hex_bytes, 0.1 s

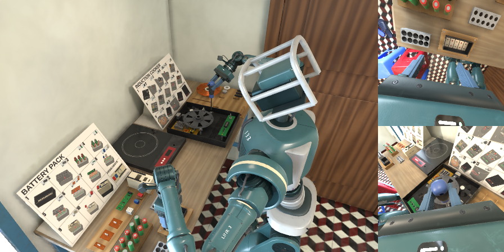R 88 834 1344, -72 56 -41, -49 0 87, 32. L -103 886 587, 0 100 1, 40 -1 91, 80. Base. Camera 1856, -3 64 77, 100 4 0

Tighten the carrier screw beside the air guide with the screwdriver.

7FC7FF80374F81287DFFB80080080080080080045D800800800
